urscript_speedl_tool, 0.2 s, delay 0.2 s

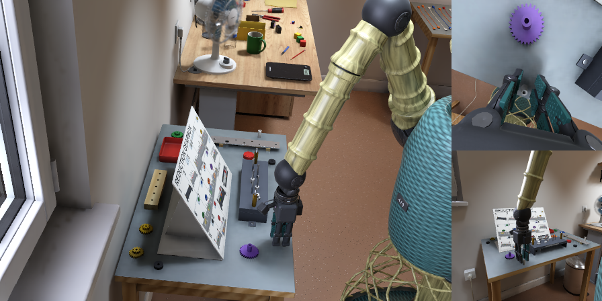R 235 1086 1186, 1 100 0, -8 0 100, 26. Camera 1123, 4 55 83, 100 -7 0

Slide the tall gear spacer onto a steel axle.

speedl(in_tool([0.001, 0.002, 0.001, 0.00, 0.00, 0.00]), a=5)
rq_move(196)
